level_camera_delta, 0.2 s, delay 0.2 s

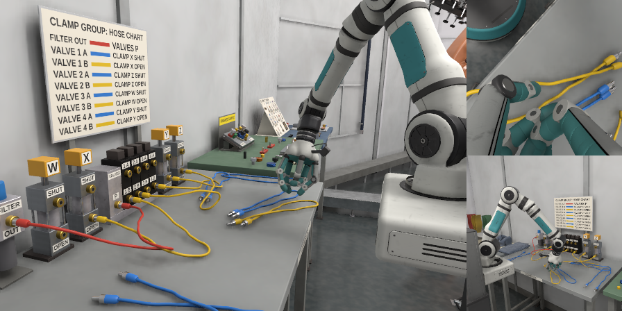R 184 326 1012, -25 90 -36, -88 -6 46, 28, tips 0 -20 146, -20 7 93, 16 21 146, -12 16 147, 12 4 124. Base. Camera 393, 0 22 98, 100 -1 0

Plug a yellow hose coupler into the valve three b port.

R439501464500506501500t500500500i500500501m500500500r500500500l500500500 B500500500
